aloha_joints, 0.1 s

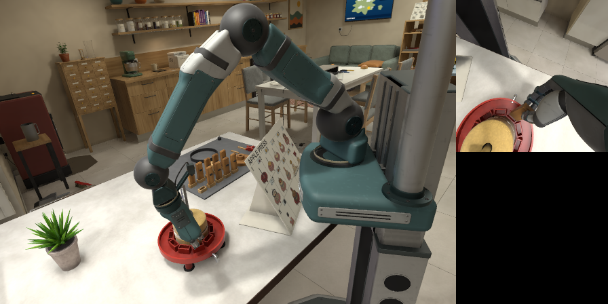R joints -32 40 104 50 -97, 434 192 156, 21 -57 -79, -62 55 -56, 8, tips 15 34 125, 24 58 126, 6 57 126. Torso joints 728. Base. Camera 153 719 656, 26 -87 -42, -96 -25 -9
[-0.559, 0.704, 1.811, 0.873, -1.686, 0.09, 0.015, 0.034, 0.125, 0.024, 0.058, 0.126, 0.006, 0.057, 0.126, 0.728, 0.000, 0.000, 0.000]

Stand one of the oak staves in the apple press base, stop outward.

[-0.538, 0.706, 1.822, 0.857, -1.706, 0.00, 0.016, 0.042, 0.122, 0.023, 0.054, 0.124, 0.006, 0.051, 0.123, 0.728, 0.000, 0.000, 0.000]
